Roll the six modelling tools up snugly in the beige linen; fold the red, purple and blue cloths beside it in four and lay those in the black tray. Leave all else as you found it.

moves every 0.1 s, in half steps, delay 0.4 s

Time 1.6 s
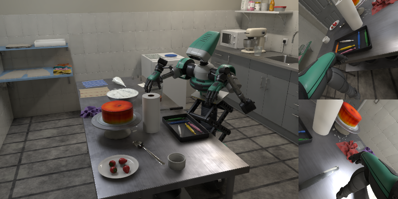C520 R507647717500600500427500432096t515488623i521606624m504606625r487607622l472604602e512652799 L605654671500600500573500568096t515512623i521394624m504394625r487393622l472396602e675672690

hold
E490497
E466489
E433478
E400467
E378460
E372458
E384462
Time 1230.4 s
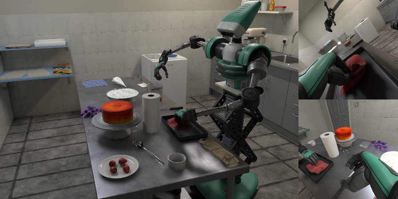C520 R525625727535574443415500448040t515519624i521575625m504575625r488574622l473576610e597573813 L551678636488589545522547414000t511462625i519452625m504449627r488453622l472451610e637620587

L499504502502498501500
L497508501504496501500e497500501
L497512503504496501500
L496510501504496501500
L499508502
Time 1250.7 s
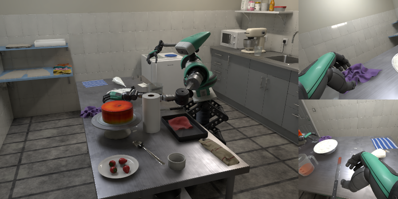C520 R508625866510574434401500484040t515519624i521575625m504575625r488574622l473576610e610596912 L423664699440573533579561508044t515483624i521424625m504424626r487423622l472421609e555647675

L486506503480512496500
L483506504476514495500
L482508506476514496500
L482508508476514496500
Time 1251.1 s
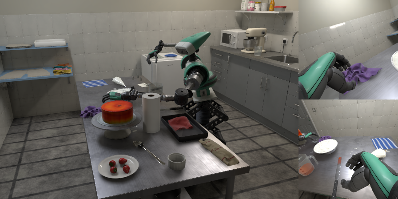C520 R508625866511574434401500484040t515519624i521575625m504575625r488574622l473576610e610596912 L422665700442575531579561502044t515483624i521424625m504424626r487423622l472421609e552648677

L481508505476514496500
L481508505474514496500
L481508503474514496500
L481508503476514496500
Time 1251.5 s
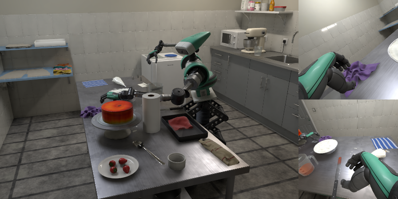C520 R508625866511574434401500484040t515519624i521575625m504575625r488574622l473576610e610596912 L418667701447582522580556481044t515483624i521424625m504424626r487423622l472421609e546649682

L481508503476514496500
L483508504476514496500
L483508504477512497500
L482510506479512498500
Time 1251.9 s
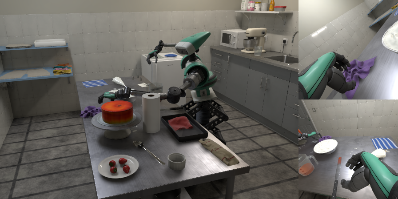C520 R508625866511574434401500484040t515519624i521575625m504575625r488574622l473576610e610596912 L415669701451586513579550465044t515483624i521424625m504424626r487423622l472421609e539647688

L485514505486508498500
L488518504490506498500
L490520502
L492520503
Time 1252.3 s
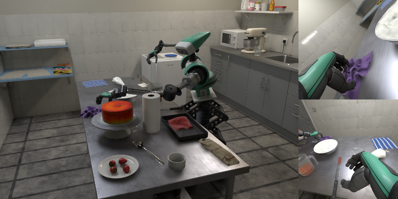C520 R508625866511574434401500484040t515519624i521575625m504575625r488574622l473576610e610596912 L411672701455589502576540448044t515483624i521424625m504424626r487423622l472421609e532644694

L493520501
L490518502
L492516503
L495514502
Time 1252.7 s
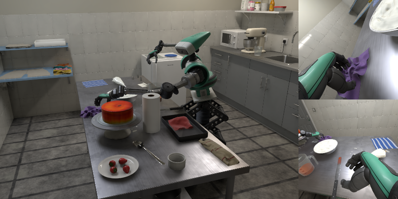C520 R507625866511574434401500484040t515519624i521575625m504575625r488574622l473576610e610596912 L409675702455590499575537444044t515483624i521424625m504424626r487423622l472421609e529643699

L496512500
hold
hold
hold
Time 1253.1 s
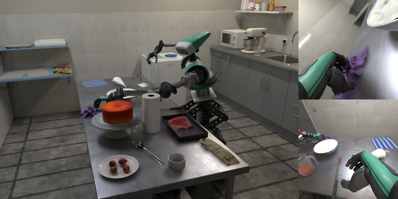C520 R507625866511574434401500484040t515519624i521575625m504575625r488574622l473576610e610596912 L407679703455589499575537445044t515483624i521424625m504424626r487423622l472421609e527643702

Lt500497500i500503500m500503500r500503500l501503500
Lt500495500i500505500m500506500r500505500l501506500
Lt500495500i500505500r500505500
L500500500t500496500i500505500m500506500r500505500l500505500
Lt500496500i500505500m500506500r500505500l500505500
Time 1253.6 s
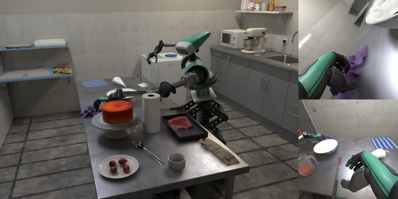C520 R508625866511574434401500484040t515519624i521575625m504575625r488574622l473576610e610596912 L406680703455589499575537445043t515482624i521424625m504424626r487423622l472422609e526643703

Lt500496500i500505500m500506500r500505500l500505500
Lt500496500i500505500m500506500r500505500l500505500
Lt500496500i500505500m500506500r500505500l500505500
Lt500496500i500505500m500506500r500506500l500505500
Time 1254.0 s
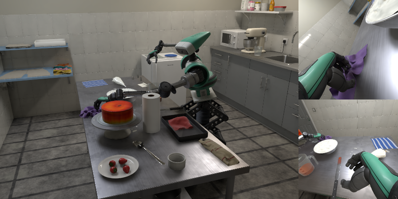C520 R508625866511574434401500484040t515519624i521575625m504575625r488574622l473576610e610596912 L406681703455589499575537445032t515477624i521430625m504431626r487429622l473428609e526643703

Lt500495500i500505500m500506500r500506500l500505500
Lt500495500i500505500m500506500r500506500l500505500
Lt500495500i500505500m500506500r500506500l500505500
Lt500495500i500505500m500506500r500506500l500505500
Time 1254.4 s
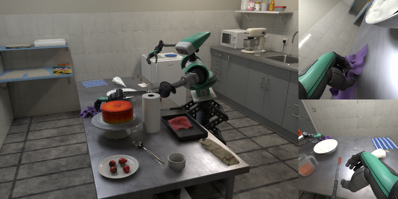C520 R508625866511574434401500484040t515519624i521575625m504575625r488574622l473576610e610596912 L406680703455589499575537445019t515472624i521437625m504440626r487437622l473436609e526643703

Lt500495500i500506500m500506500r500506500l500505500
Lt500495500i500506500m500506499r500506500l500505500
Lt500495500i500506499m500505499r500506500l500505500
Lt500495500i500506499r500505499l500505500
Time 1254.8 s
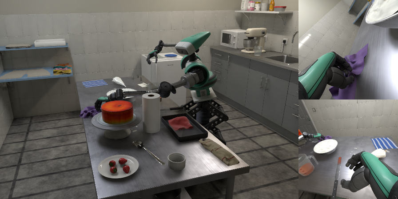C520 R508625866511574434401500484040t515519624i521575625m504575625r488574622l473576610e610596912 L406680703455589499575537445006t515466625i521443626m504447626r487444622l472442609e526643703

Lt500493500i500505499l500504500
Lt500492499
Lt500492497m500502499
Lt500485495i499509497m501504498
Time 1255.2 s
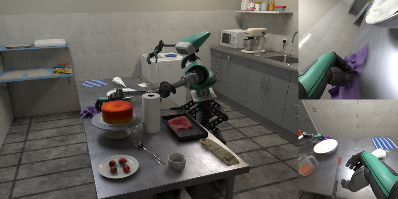C520 R508625866511574434401500484040t515519624i521575625m504575625r488574622l473576610e610596912 L406680703455589499575537445000t515463625i521448626m504452626r487452622l472448609e526643703

Lt501479491i499512495m501506497
Lt501477491i499512495
Li498512495
hold
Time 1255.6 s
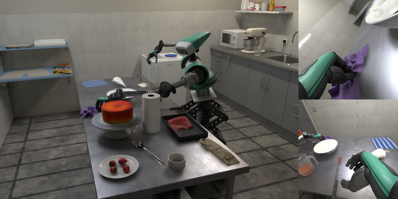C520 R508625866511574434401500484040t515519624i521575625m504575625r488574622l473576610e610596912 L406680703455589499575537445000t516462626i521449626m504453626r487453621l472451609e526643703

hold
hold
hold
L502496501
L503492499
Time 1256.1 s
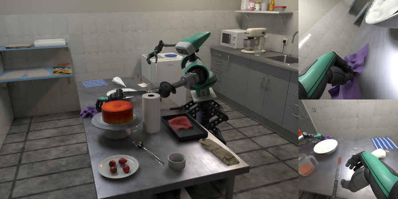C520 R508625866511574434401500484040t515519624i521575625m504575625r488574622l473576610e610596912 L406680703455589499575537445000t515461625i521448626m504454625r487453621l472451609e526643703

L504488500
L506482500498500499500
L509476499
L510470498
L511464500
L513460501503500499500
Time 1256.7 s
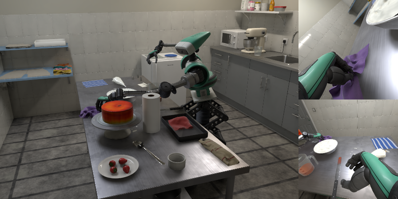C520 R507625866511574434401500484040t515519624i521575625m504575625r488574622l473576610e610596912 L407679703455590499575537445000t515461625i521448626m504454625r487453621l472451609e527643701

L515454500503498497500
L515450500505498498500e513482475
L515450500505498498500e512478477
L514452502505498498500
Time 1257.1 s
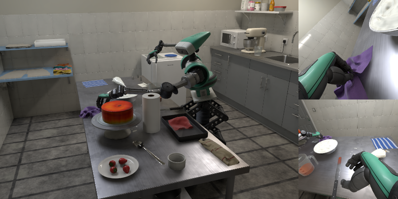C520 R508625866511574434401500484040t515519624i521575625m504575625r488574622l473576610e610596912 L409672703456590498575536444000t515461625i521448626m504454625r487453621l472451609e530642697

L513448501505498498500
L513448499503498497500
L515446500503498497500
L518448499505498498500
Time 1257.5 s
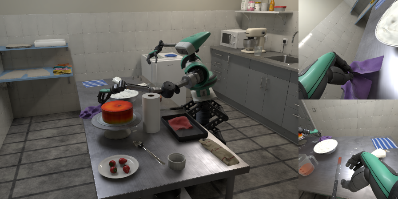C520 R508625866511574434401500484040t515519624i521575625m504575625r488574622l473576610e610596912 L412662703457590501576536447000t515461625i521448626m504454625r487453621l472451609e533639692

L520448498506496496500
L522446498506496496500
L523446497508494497500
L523446497508494497500
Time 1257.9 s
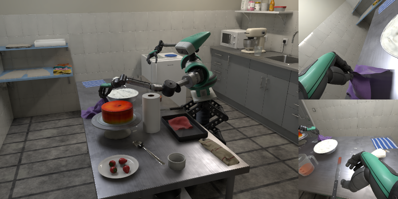C520 R507625866511574434401500484040t515519624i521575625m504575625r488574622l473576610e610596912 L415652703459591502578537449000t515461625i521448626m504454625r487453621l472451609e534635689

L525448497506494496500
L523448497506494496500
L525448497508494497500
L525446497508494497500
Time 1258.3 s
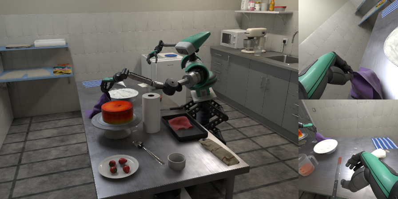C520 R508625866511574434401500484040t515519624i521575625m504575625r488574622l473576610e610596912 L420641702461592506581537454000t515461625i521448626m504454625r487453621l472451609e536632687

L525444497508494497500
L525446497508494497500e508474490
L527448498505494498500
L529450497505496498500
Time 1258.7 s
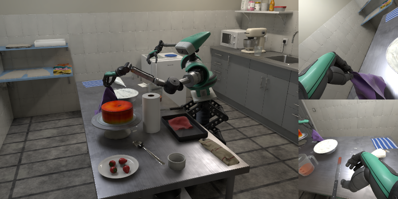C520 R507625866511574434401500484040t515519624i521575625m504575625r488574622l473576610e610596912 L425630702463592508583537460000t515461625i521448626m504454625r487453621l472451609e538629684

L533454499503496497500
L536456497503494497500
L542462498
L548466498501496498500
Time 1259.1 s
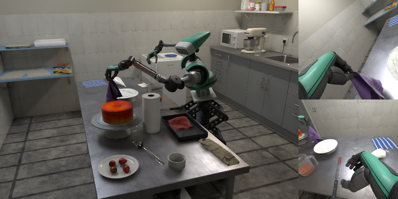C520 R508625866511574434401500484040t515519624i521575625m504575625r488574622l473576610e610596912 L430619702464593511586538465000t515461625i521448626m504454625r487453621l472451609e540624682

L551470497501496498500
L552470495499496497500
L552470494499496497500
L552468495499496497500
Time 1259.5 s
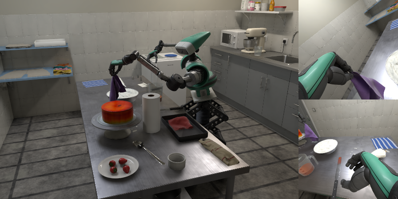C520 R507625866511574434401500484040t515519624i521575625m504575625r488574622l473576610e610596912 L438610701465593512587537468000t515461625i521448626m504454625r487453621l472451609e545623679

L550470495501496498500
L547470496501496498500
L542472498
L538476498499498497500
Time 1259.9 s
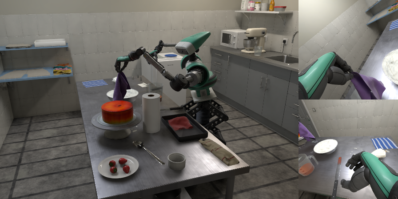C520 R508625866511574434401500484040t515519624i521575625m504575625r488574622l473576610e610596912 L449604700466593510589536471000t515461625i521448626m504454625r487453621l472451609e550622675

L529484499
L518488499501498498500
L509494499
hold
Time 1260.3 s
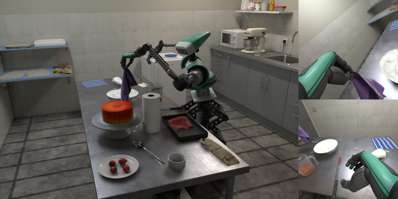C520 R508625866511574434401500484040t515519624i521575625m504575625r488574622l473576610e610596912 L459598699466594509590535473000t515461625i521448626m504454625r487453621l472451609e554621673

hold
hold
hold
hold
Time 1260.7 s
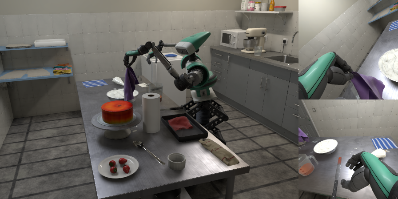C520 R508625866511574434401500484040t515519624i521575625m504575625r488574622l473576610e610596912 L462596699467594509590534475000t515461625i521448626m504454625r487453621l472451609e555620672

hold
hold
hold
hold
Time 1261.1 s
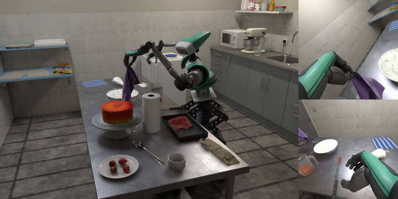C520 R508625866511574434401500484040t515519624i521575625m504575625r488574622l473576610e610596912 L462596699467594509590534475000t515461625i521448626m504454625r487453621l472451609e555620672

hold
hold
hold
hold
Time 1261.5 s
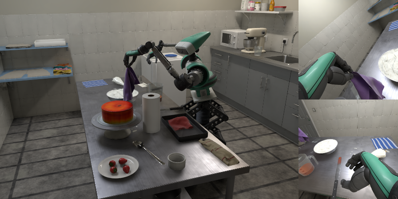C520 R508625866511574434401500484040t515519624i521575625m504575625r488574622l473576610e610596912 L462596699467594509590534474000t515461625i521448626m504454625r487453621l472451609e555620672

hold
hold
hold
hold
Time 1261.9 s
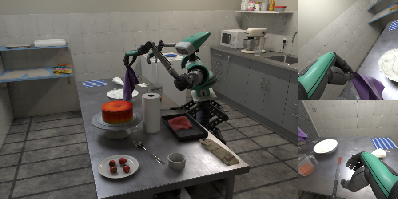C520 R508625866511574434401500484040t515519624i521575625m504575625r488574622l473576610e610596912 L462596699467594509590534474000t515461625i521448626m504454625r487453621l472451609e555620672

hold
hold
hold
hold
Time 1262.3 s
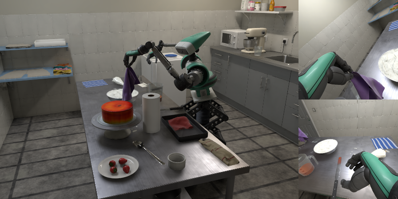C520 R508625866511574434401500484040t515519624i521575625m504575625r488574622l473576610e610596912 L462597699467594509590534474000t515461625i521448626m504454625r487453621l472451609e555620672

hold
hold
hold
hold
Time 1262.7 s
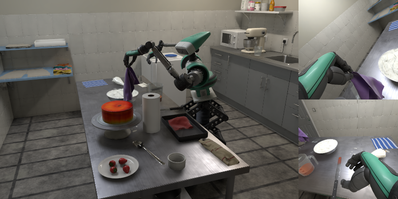C520 R508625866511574434401500484040t515519624i521575625m504575625r488574622l473576610e610596912 L462596699467594509590534474000t515461625i521448626m504454625r487453621l472451609e555620672

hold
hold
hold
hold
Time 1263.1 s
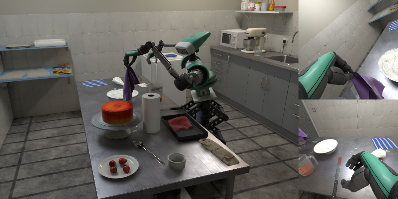C520 R508625866511574434401500484040t515519624i521575625m504575625r488574622l473576610e610596912 L462596699467594509590534474000t515461625i521448626m504454625r487453621l472451609e555620672

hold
R502494501e500506504 L503496499
R503484499e500518515 L504484500e502490501
R504472500e497520523 L504470500499500502500e498480504
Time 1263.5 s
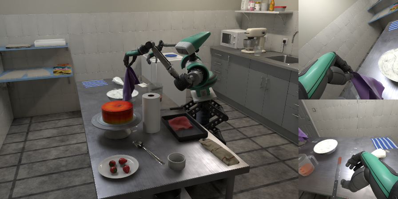C520 R508625866511574434401500484040t515519624i521575625m504575625r488574622l473576610e610596912 L462596699467594509590534474000t515461625i521448626m504454625r487453621l472451609e555620672

R504460502499500502500e495510522 L504458502e497468507
R504452502e492500518 L504450500e495462511
R503444499e489496517 L503444499e489458515
R500446500502500501500e488488512 L501446498e492456514
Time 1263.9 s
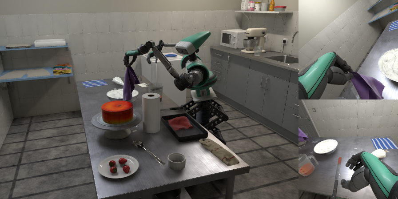C520 R508622866510574434401500484040t515519624i521575625m504575625r488574622l473576610e609599915 L463593699466594509590535474000t515461625i521448626m504454625r487453621l472451609e555618673

R498456499e492482510 L500458500e501458509
R500458500e492480508 L500458500e501458507
R500454500e493478506 L500456500e501458509
R500456500e491478505 L500456500e501458509
